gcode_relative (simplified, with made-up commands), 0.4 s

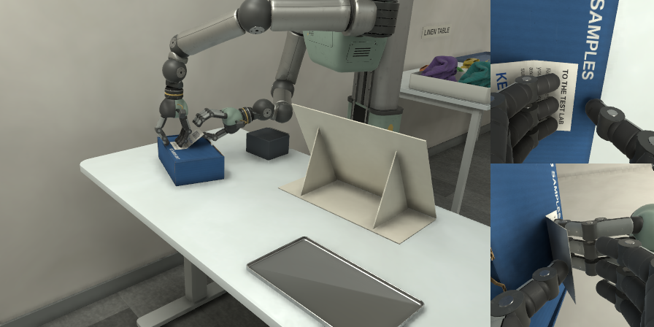R 537 -19 874, 97 7 -22, 22 -1 97, 24, tips 0 -13 148, 23 29 147, 0 29 146, -23 29 147. L 636 -9 849, 7 0 -100, 99 9 7, 24, tips 0 21 145, 23 -20 147, 0 -20 147, -23 -20 147. Base. Camera 837 1413 1361, -28 -88 -38, -95 30 2

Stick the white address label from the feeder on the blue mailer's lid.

T1 G91 G1 X4.6 Y0.2 Z-0.2 A0.0 B0.0 C0.0 S19.9
T2 G91 G1 X0.0 Y0.0 Z0.0 A0.0 B0.0 C0.0 S28.4
